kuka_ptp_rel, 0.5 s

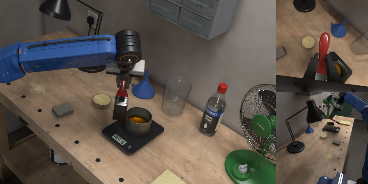R joints 45 7 69 30 98 -80, 790 -399 196, 38 31 -87, 65 -76 2, 23. Camera -15 -1062 932, 65 48 -59, 66 -74 14

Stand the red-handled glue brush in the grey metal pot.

PTP_REL {A1 0.24, A2 4.34, A3 -3.19, A4 10.40, A5 -11.31, A6 10.13}
GRIP(0.0)
